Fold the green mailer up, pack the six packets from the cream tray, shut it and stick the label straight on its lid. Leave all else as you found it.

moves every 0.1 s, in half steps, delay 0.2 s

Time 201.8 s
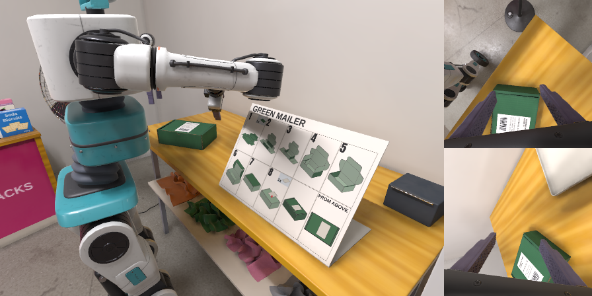C525 R495575512504560580484579441090e521525390 L417575550500600500514500599090e343514538

hold
hold
hold
hold
hold
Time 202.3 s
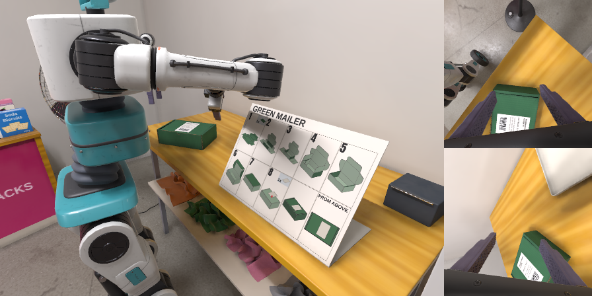C525 R495575513504560580484579441090e521525390 L417575550500600500513500599090e343514538

hold
hold
hold
hold
hold
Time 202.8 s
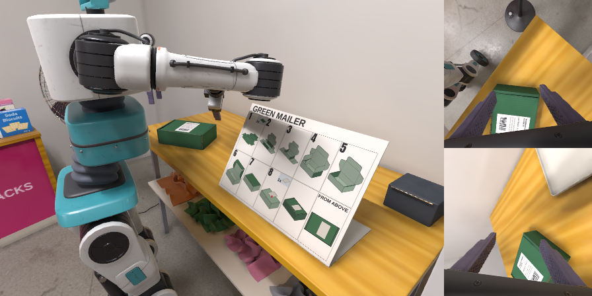C525 R495575513504560580484579441090e521525390 L417575550500600500513500599090e343514538

done
